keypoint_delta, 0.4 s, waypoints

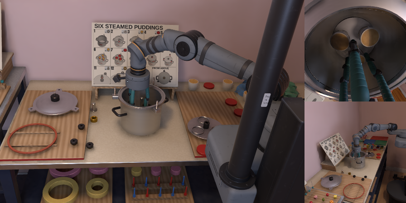R -18 801 1163, 0 100 0, 62 0 -79, 61. Base. Camera 864, 4 54 84, 100 -7 0

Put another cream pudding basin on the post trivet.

R499504500503500496497500503 B500500500
